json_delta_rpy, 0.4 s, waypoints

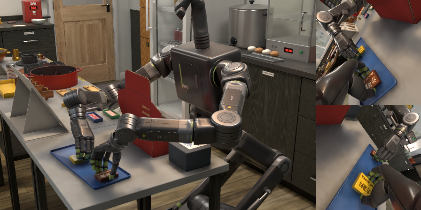R 596 0 781, 22 2 -97, -8 100 0, 47, tips 15 13 124, 21 75 126, 4 75 125, -13 72 121, -28 87 109. L 576 176 781, 23 1 -97, -4 100 0, 40, tips 16 -18 125, 21 -73 126, 4 -72 125, -13 -69 121, -28 -69 109. Base. Camera 1068 1360 1443, -48 -82 -31, -86 51 -1

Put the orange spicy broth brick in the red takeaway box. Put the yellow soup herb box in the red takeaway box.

{"right": {"position": {"x": -1.0, "y": -9.3, "z": 49.7}, "rotation": {"roll": -0.1, "pitch": 0.1, "yaw": -0.2}, "grip": 0.33, "thumb": {"thumb_x": 0.7, "thumb_y": 18.1, "thumb_z": -2.8}, "index": {"index_x": -0.2, "index_y": -11.9, "index_z": -2.0}, "middle": {"middle_x": 0.1, "middle_y": -4.4, "middle_z": -1.1}, "ring": {"ring_x": 0.2, "ring_y": -2.4, "ring_z": -0.6}, "little": {"little_x": 0.0, "little_y": -1.1, "little_z": 0.0}}, "left": {"position": {"x": -1.1, "y": 4.9, "z": 49.4}, "rotation": {"roll": 0.1, "pitch": 0.0, "yaw": 0.0}, "grip": 0.27, "thumb": {"thumb_x": -1.0, "thumb_y": -13.2, "thumb_z": -2.0}, "index": {"index_x": -0.8, "index_y": 9.4, "index_z": -1.9}, "middle": {"middle_x": 0.0, "middle_y": 4.3, "middle_z": -0.9}, "ring": {"ring_x": 0.1, "ring_y": 1.7, "ring_z": -0.3}, "little": {"little_x": 0.1, "little_y": 0.2, "little_z": 0.0}}}
